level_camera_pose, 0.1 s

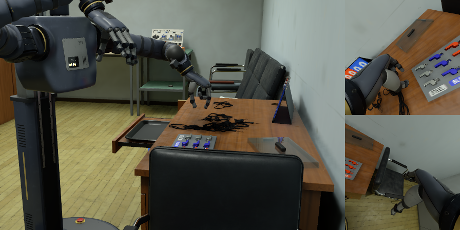R -157 116 1108, 0 100 0, 88 0 -47, 96, tips 15 -12 123, 21 106 124, 4 106 125, -13 107 122, -28 104 102. L 112 338 1519, 1 100 0, -97 1 23, 16, tips 15 -25 124, 15 -69 126, 7 -43 74, -10 -40 66, -21 -39 59. Base. Camera 1234, 0 24 97, 100 -1 0
R461529527500600500588500453096t500500500i500500500m500500500r500500500l500500500 L528584630501600500403501523016t500500500i500500500m500500500r500500500l500500500 B500500500

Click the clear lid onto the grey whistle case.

L528584629501600500403500523016r500501499 B525499479
